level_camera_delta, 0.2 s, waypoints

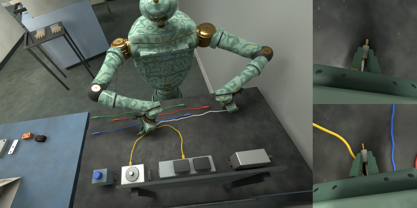R -185 794 338, -47 85 -23, -43 1 90, 13. L 377 794 460, 52 85 8, 13 1 -99, 13. Base. Camera 809, -10 83 55, 99 12 0

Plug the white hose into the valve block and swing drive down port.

R500500500500500500487 L501499500500500500487 B500500500
